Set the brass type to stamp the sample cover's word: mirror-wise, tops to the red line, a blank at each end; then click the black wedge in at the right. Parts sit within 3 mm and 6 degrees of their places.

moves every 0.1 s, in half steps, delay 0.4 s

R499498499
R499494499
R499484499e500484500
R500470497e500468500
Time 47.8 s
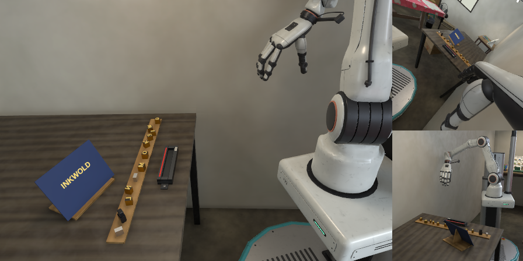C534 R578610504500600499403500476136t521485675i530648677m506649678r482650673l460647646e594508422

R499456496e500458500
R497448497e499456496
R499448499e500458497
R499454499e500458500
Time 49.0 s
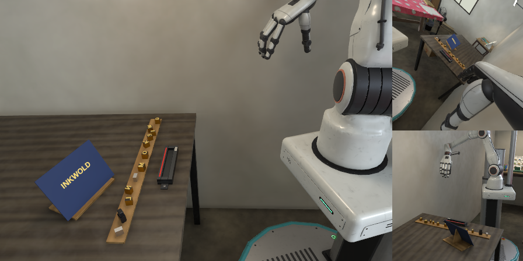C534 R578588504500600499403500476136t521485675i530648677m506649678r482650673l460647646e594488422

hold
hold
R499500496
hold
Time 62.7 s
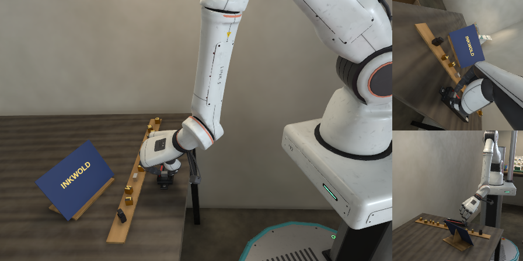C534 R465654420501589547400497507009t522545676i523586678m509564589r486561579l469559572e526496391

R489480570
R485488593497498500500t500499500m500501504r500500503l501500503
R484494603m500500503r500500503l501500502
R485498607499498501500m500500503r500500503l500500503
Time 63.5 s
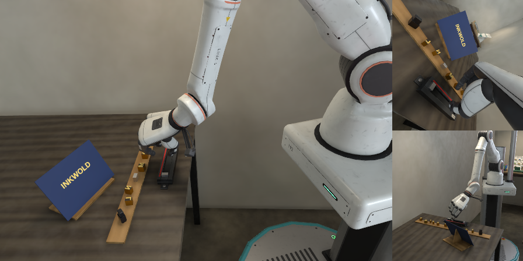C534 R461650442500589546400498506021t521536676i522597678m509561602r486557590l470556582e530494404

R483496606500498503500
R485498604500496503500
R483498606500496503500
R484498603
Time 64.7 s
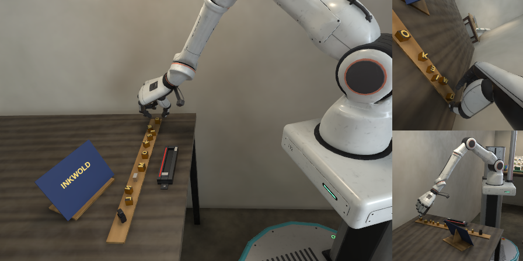C534 R449650505498590543400498500022t521536676i521598678m509561605r486557594l470555585e533511438

hold
hold
hold
hold
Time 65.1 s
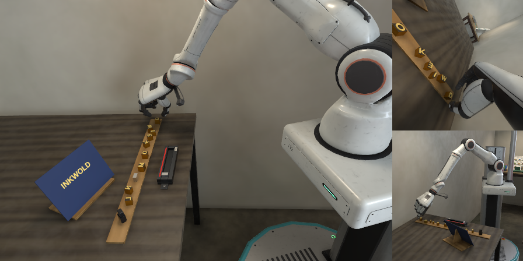C534 R449651508498590544400498500022t521536676i521598678m509561605r486557594l470555585e533513440

hold
hold
R500496497
R502496496
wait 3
R501512499t500504500i500495500
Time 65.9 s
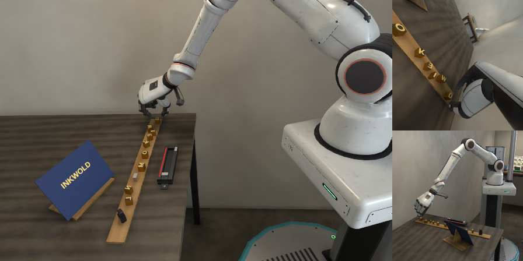C534 R449651507497590544400497500022t521536676i521598678m509561605r486557594l470555585e533512440

R503524497
R503526497t500504500i500494500
R503518500t500504500i500494500
R501508499i500494500
Rt500503500i501494500
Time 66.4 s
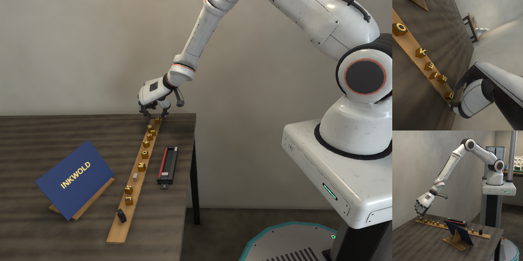C534 R449653507498590544400498500019t522538676i521596678m509561605r486557594l470555585e533513440

Rt500503500i501494500
Rt500504500i501494500
Ri500494500
Rt499500500i500498499
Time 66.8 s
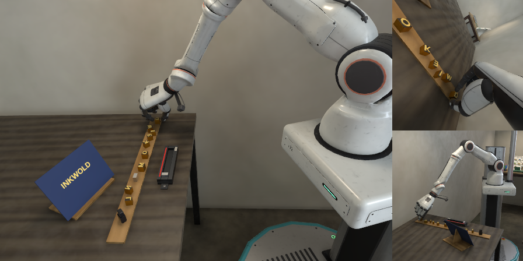C534 R449657507497590544400497500011t522542676i522588678m509562605r486557594l470555585e531516441

Rt500505498i501493497m500500498r500500499l500501499
R503496500t501512497i502488496m500499495r500500496l501500496
R503486500t501516495i502486495l501501496
R502472496m500500495r500500496l501501496
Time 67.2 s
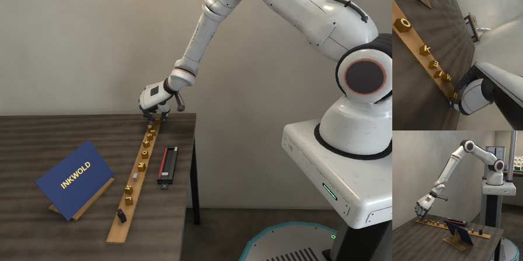C534 R449656507497590544400497500007t522544677i522584679m509562605r486557594l470555585e531516441

R503458486500492500500i502486496m500500495r500500496l501501496
R508452473500482500500r500500496
R514462459500468500500t502515496m500500496r499501496l500501497
R518474443499452499500i503485495m500500496r499501496l500501497
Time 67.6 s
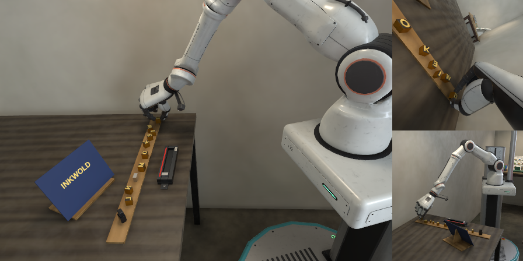C534 R449655507497590544400497500005t521545676i523582678m509561601r486557590l470556581e532515441

R522488433497438500500
R524494429497428500500m500500496r500501496l500501497
R525500430496422498500
R523502437496422498500m500501497l500501498
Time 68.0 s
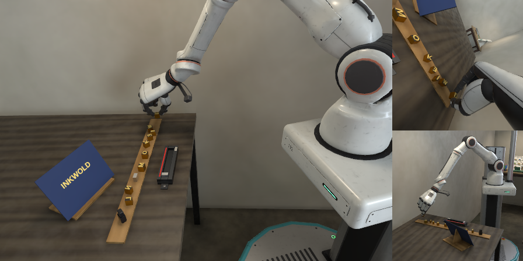C534 R451646499487589543403497476005t521546676i523582679m509562595r486558584l470558576e537507438

R523502440496420498500m500501497r500502498l500501498
R520502446497424497500
R517500448497424497500
R515502448497422497500
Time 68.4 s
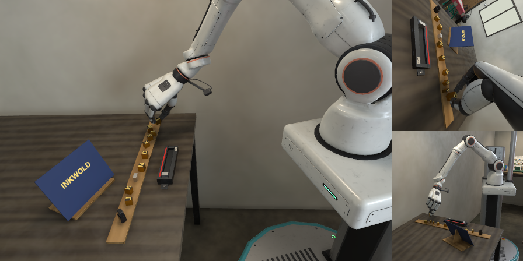C534 R454645485468589532426498433005t522546676i523582679m509562592r486558581l469559574e540506441

R513502450499420499500
R512500451499422499500
R510500449497424497500
R509500448499422499500
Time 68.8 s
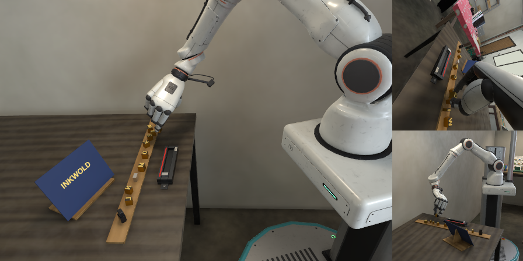C534 R457645471456589506483498402006t522546676i523582679m509563589r486560579l469559572e537514445

R508502444499422499500
R508500441500420497500
R506500439501422499500
R507500434500422500500
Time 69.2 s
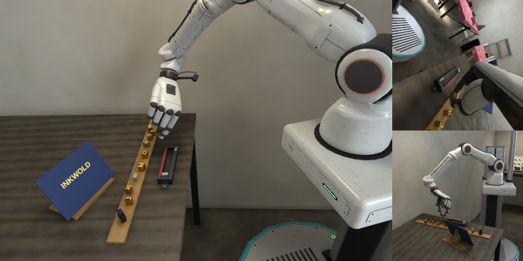C534 R460645461459589483533498406006t522546676i523582679m509563589r486560579l469559572e531522445

R508502427499422499500
R509502421501426499500
R508504427501438499500
R509508437501452499500
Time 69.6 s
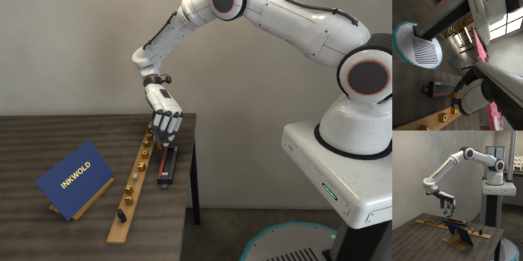C534 R462645447475589463580498440006t522546676i523582679m509563589r486560579l469559572e521529438

R507514458501474499500
R505514479500492500500
R505510490
R503502497t503514497m500501500r499501500
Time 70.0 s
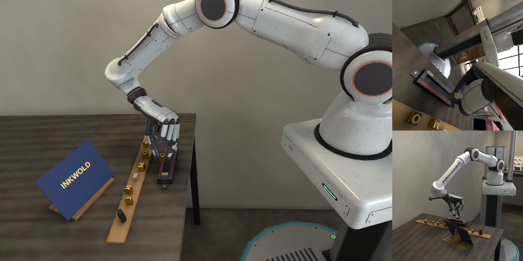C534 R465646432496589455599498487006t522546676i523582679m509563589r486560579l469559572e513530425

hold
hold
hold
hold
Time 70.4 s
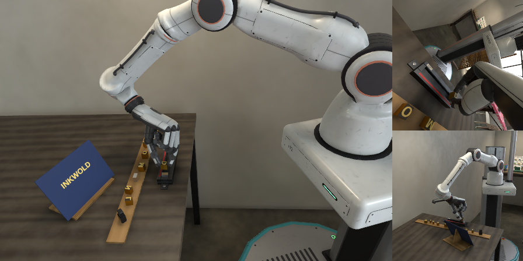C534 R466649427500590455600497494006t522546676i523582679m509563589r486560579l469559572e511530421

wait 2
R503504497
R504508496501500499500
R506508495
R503508494
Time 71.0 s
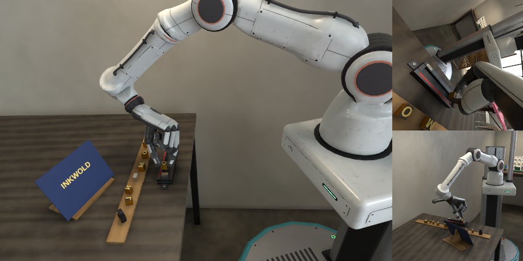C534 R466649427500590455600497494006t523545677i523582678m509564589r486561580l469559572e511530421

R504508496
R503510497
R503508497
R502506496
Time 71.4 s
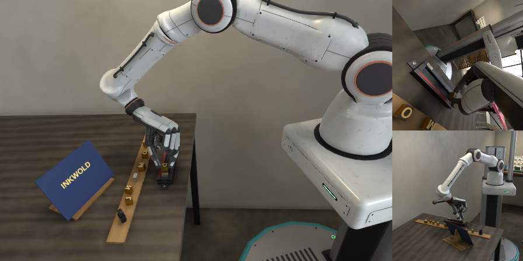C534 R466651427500590456600497494006t523545677i523582678m509564589r486561580l469559572e510531421

R502502493
hold
hold
R501498499500502500500
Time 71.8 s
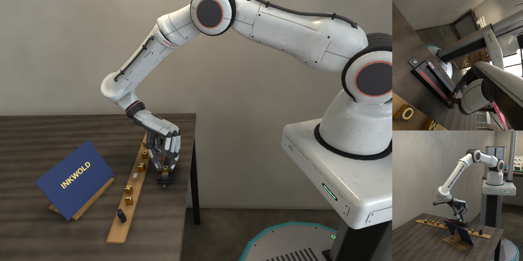C534 R466653426500590456600497494006t523545677i523582678m509564589r486561580l469559572e510533421

hold
Rt501513497i501488496
R501498499t500505499i500495499
Rt500499500i500501500
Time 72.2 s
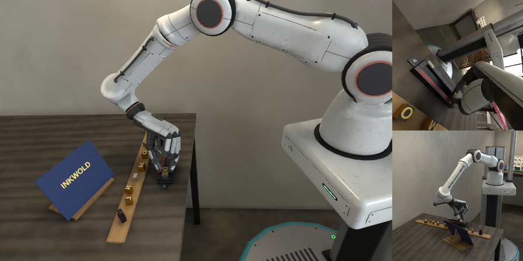C534 R466654425500590456600497494006t523545677i523582678m509564589r486561580l469559572e510533420

Rt500499500
Rt500498500i500501500
Rt500498500i500502500
Rt500496500i499505500m500500501r500500501l500500501
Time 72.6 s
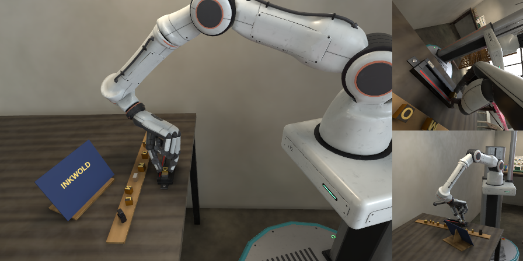C534 R466654425500590456600497493007t523545677i523583679m509564589r486561580l469559572e510533420

R500488497t500491500i499512500m500501505r500497504l500499502
R502474496t499492500i498512500m500497510r500497509l501497507
R495464488500520500500t499496499i499508499m500499506r500499507l501498505
R488464476500546500500m499498509r500499504l501498507
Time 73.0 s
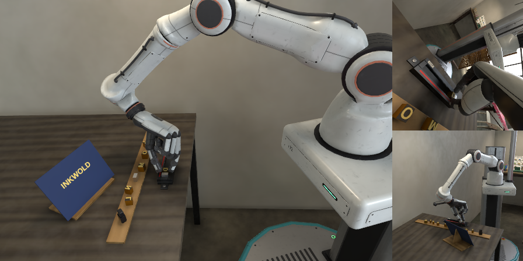C534 R466654425500590456600497493011t523542677i523585679m509564589r486561580l469559572e510533420

R483472470500564500500m499500507r500500503l501499506
R483482467499576501500t500501500m499500507r500500503
R486490467496580501500r500500503
R487492468496582501500r500500503l501500502
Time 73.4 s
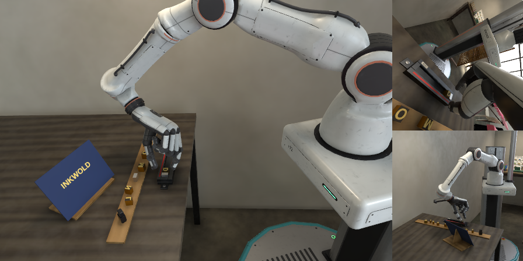C534 R465648423495590457598497482023t522535677i522597678m510562597r486558588l469557578e511529420

R486494470497582503500m500500501
R486496470497582503500r500499502
R486496467497582503500
R486496467498580504500
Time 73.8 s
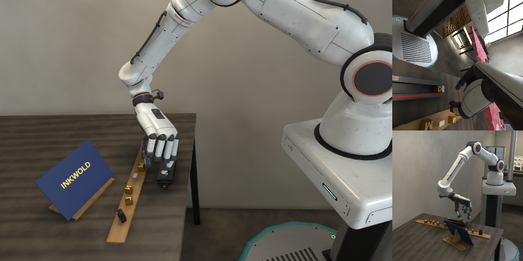C534 R460646416472590467573497432023t522536676i522598678m509562605r486558591l470556584e518518423

R484496468498578504500
R486498470498576504500
R487498474500568503500
R488498476500560503500
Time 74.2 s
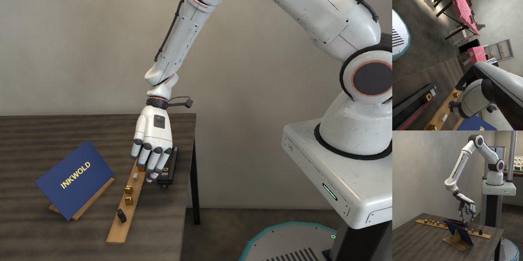C534 R455645411457590489520498402022t522536676i522598678m509562605r486557593l470556585e526505421

R488498478500554503500
R488500481500550503500
R488500481501546501500
R488500481501542501500
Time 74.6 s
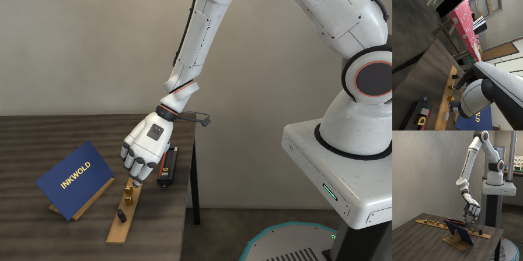C534 R450645406457589513466498406022t522536676i522598678m509562605r486557593l470556585e531496413

R489500483501540501500
R488500484503538503500
R488500484503536503500
R488502484501536501500
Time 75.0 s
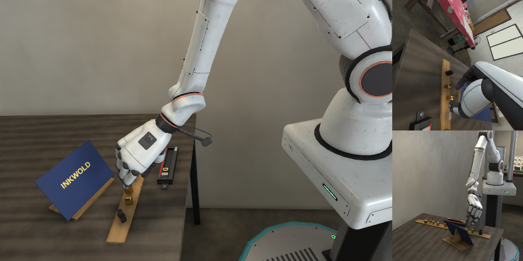C534 R448645402464589528434498425022t522536676i522598678m509562605r486557593l470556585e531493404

R489502485503536500500
R488504484503536500500
R486506483503534500500
R486506483503532500500
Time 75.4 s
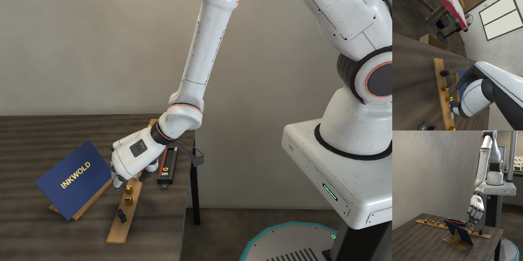C534 R445645399473589537416497447022t522536676i522598678m509562605r486557593l470556585e530492395

R489508485501530501500
R490512490501528501500
R493514493503520500500
R499514496503512500500
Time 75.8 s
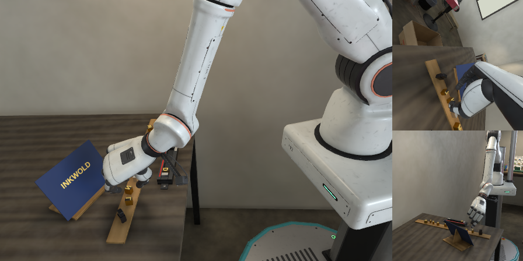C534 R442647396485589543404498471022t522536676i522598678m509562605r486557593l470556585e527494386

R501508499
R501502501501502501500
hold
hold
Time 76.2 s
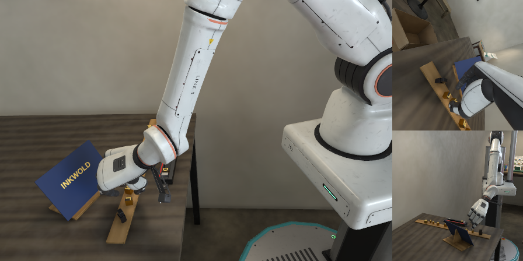C534 R440650394493589546401498488022t522536676i522598678m509562605r486557593l470556585e524498380

hold
R501500499
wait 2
R501498501
hold
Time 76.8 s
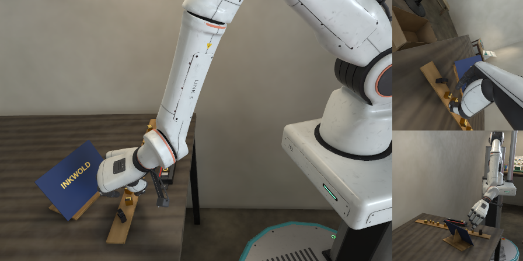C534 R441650394493588546401497490022t522536676i522598678m509562605r486557593l470556585e523499379

hold
R501498504
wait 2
R501500501t500499500i499500500
R500512500500498500500t500504500i500496500
R500524500500496500500
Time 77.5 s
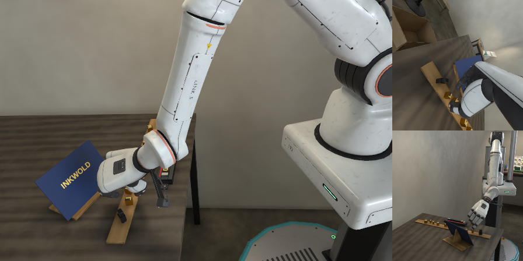C534 R440651394493588546401497490022t522536676i522598678m509562605r486557593l470556585e523499379

R501526501i500495500
R504520502t499503500i499496500
R503510500t499503500i499496500
Ri500495500
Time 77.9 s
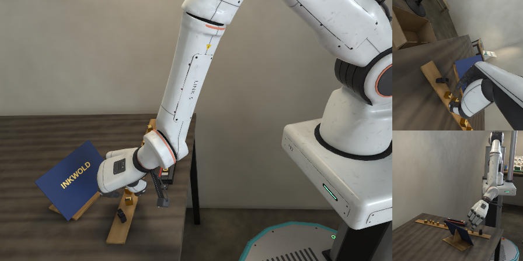C534 R440652395493588546401497490022t522536676i521598678m509562605r486557593l470556585e522500380

Rt500503500i501495500
Rt500503500i501495500
Rt500503500i501495500
Rt500503500i501495500
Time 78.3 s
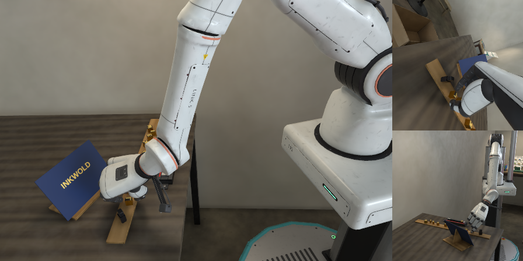C534 R440657395493588546401498489014t521541676i521592678m509562605r486557593l470556585e519503379

Rt500503500i500495500
R501496501t500499500i499498499
R501486501t500505499i500494498m500500498r500501499l500500498
R503472503t501511497i502489496m500499495r500500496l500500496
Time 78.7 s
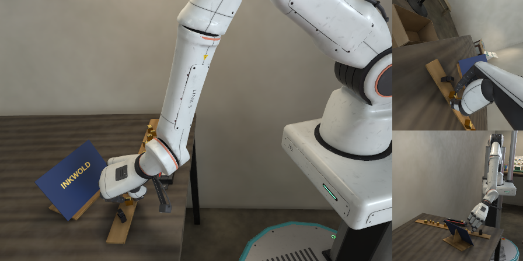C534 R440656395492588546401497488008t521545676i523587678m509562605r486557593l470556585e519503379

R511450512500502500500t501516496i502487496l501500496
R522434526500504500500m500500495r500500496l501501496
R538442549500508500500t501515496i502486496m500500495r500500496l501501496
R553466571499512499500r500501496
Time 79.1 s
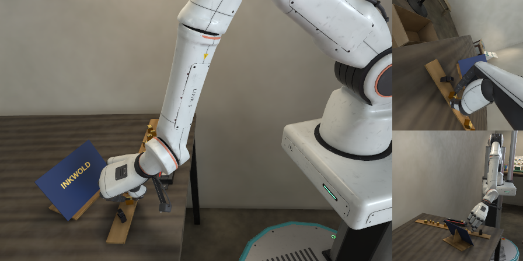C534 R440655395492588546401497488007t521544677i522584678m509562605r486557593l470556585e520503380

R562486584500514497500m500500496r500501496l500501497
R563496586501514499500m500500496r500501496l500501497
R564504583501514499500
R558510577501512499500m500500496r500501496l500501497
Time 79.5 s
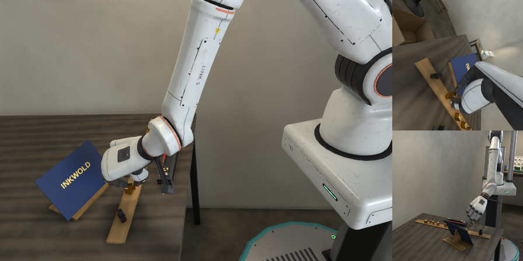C534 R445644400493588546400497491005t521546676i522583678m509562599r486557588l470557579e529493383

R549524561501508499500m500500496l500501497
R535534544501506499500
R518530522m500501497r499502499l500501499
R507522507
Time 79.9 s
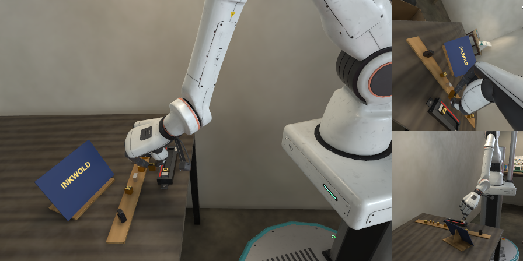C534 R458642419498589546400497501005t521546676i523583678m509562594r486558583l470558575e534489391

R503510500
Rm500501500r500502499
hold
hold
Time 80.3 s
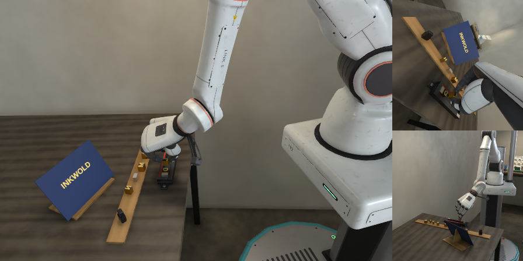C534 R465648429501589546400498506005t521546676i523583678m509562590r486559580l469559573e531492397

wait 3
R501502501
R501506501501502501500
R501510501
R500510500
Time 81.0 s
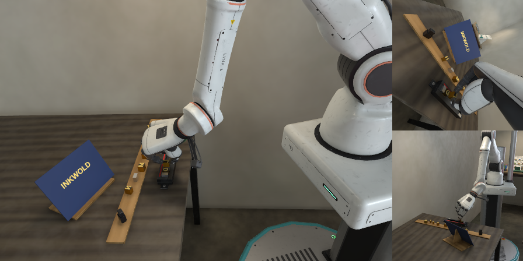C534 R466650429501588547400498506006t521546676i523583678m509564589r486561580l469560573e530493397

R500508500
R501510499
R501508499
R500504494
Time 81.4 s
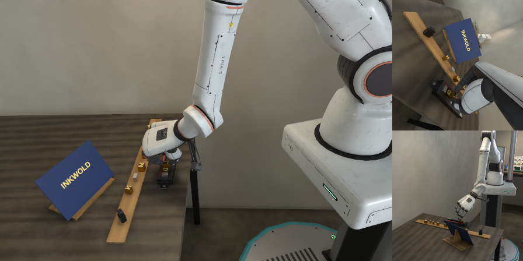C534 R466652429501588547400497507006t521546676i523583678m509564589r486561580l469560573e528494397

R502500490t503515495i502487495
R502500490
hold
hold
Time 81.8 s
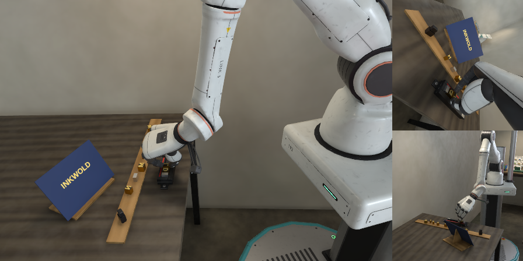C534 R465654429501588547400497507006t521546676i523583678m509564589r486561580l469560573e526496397

Rt502513497i502488496
R501498499t501506499i501494499
Rt500499500i500501500
hold
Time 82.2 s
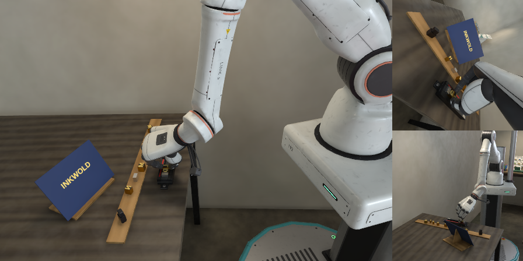C534 R465654427501588547400497507006t521547676i523583678m509564589r486561580l469560573e526496396

Rt500498500i499501500
R501496499t500498500i499502500
R499486501t500496500i499504500
R494476508t500491500i499511500m500497505r500497504l501497504
R473474530t500493500m500497507r500498505l500498504
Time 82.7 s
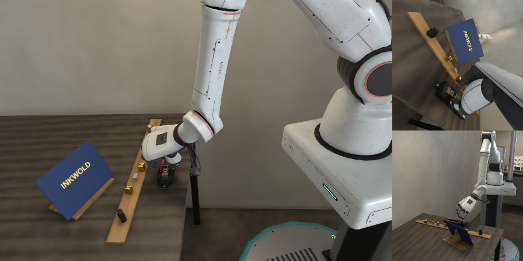C534 R465654427501588547400497507008t521545676i523585678m509564589r486561580l469560573e526496396

R451478553m500499511r500497510l501497508
R437486570500500500500m500500508r500500506l501499504
R434492573501498501500m500500505r500499503l501500502
R442500564m500500503r500500503l500500502
